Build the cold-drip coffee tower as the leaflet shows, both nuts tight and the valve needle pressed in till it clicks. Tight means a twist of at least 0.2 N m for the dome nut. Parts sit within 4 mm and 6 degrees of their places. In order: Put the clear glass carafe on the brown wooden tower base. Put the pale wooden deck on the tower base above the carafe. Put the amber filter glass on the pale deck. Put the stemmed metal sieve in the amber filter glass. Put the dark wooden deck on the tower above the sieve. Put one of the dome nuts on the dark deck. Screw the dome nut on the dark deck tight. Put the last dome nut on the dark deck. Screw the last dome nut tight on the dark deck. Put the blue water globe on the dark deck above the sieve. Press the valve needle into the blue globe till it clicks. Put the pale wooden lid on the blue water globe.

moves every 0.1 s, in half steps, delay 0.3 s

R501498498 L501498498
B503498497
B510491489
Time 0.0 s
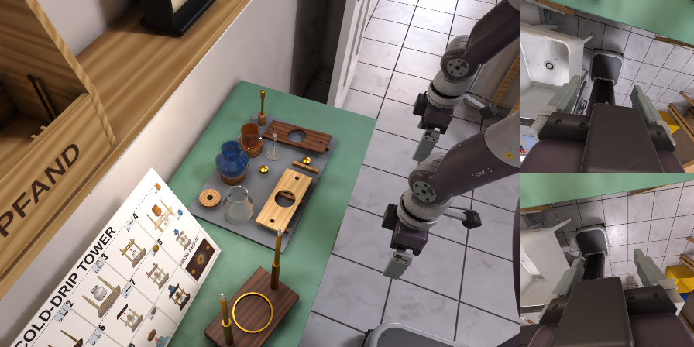C552 R593671409500600500534500594094e624554391 L566678344500600500534500594094e591561317

B519483478
B527475467
B534468459
B540462452
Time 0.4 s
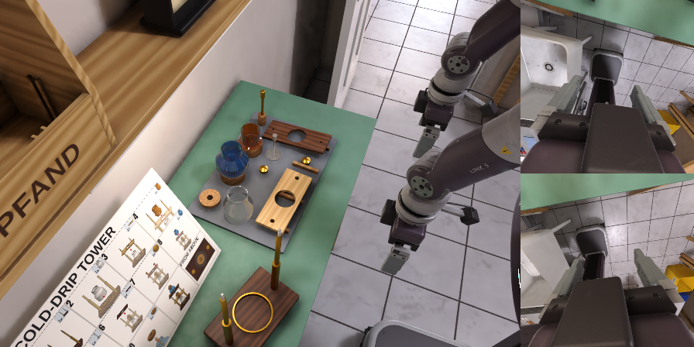C552 R594670412500600500536500593094e624554393 L566677348500600501536499593094e590561320

B543458447
B544457446
B544457447
B542460449
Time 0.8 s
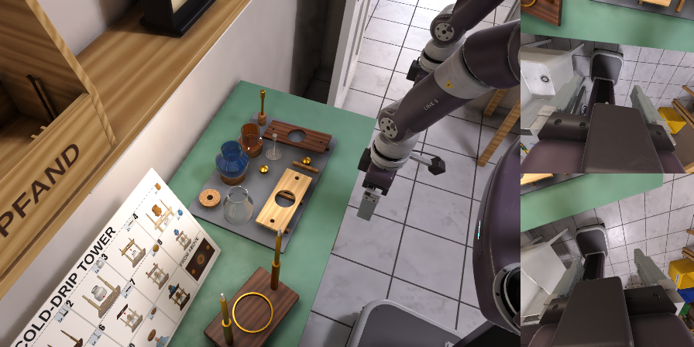C552 R597671440500600500549500587094e624554414 L560678380500600500549500587094e581561346

B538465454
B531470462
L501498492 B524477471
B516486482
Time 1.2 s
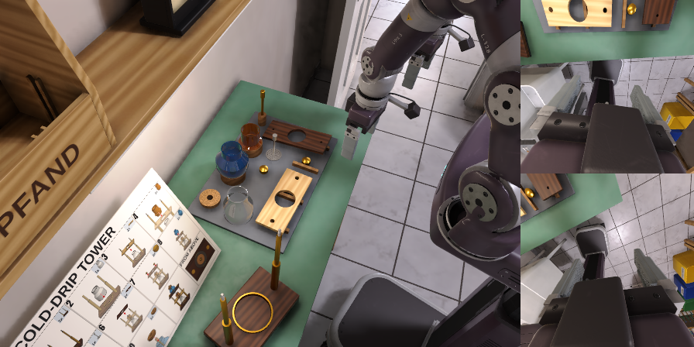C552 R606671472500600499562500579094e629554441 L559678419500600500562500579094e575561381

B506495493
hold
hold
hold
